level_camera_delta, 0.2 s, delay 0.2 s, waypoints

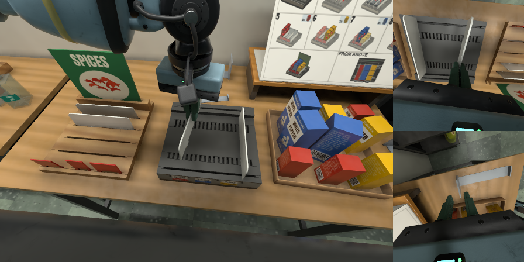R 607 320 266, 0 100 0, -10 0 -100, 26. L -10 286 250, 0 100 -1, -97 0 25, 2. Base. Camera 1272, 0 81 58, 100 0 0

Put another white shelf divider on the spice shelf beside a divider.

R500500500500500500500 L538504497500484500498 B500500500
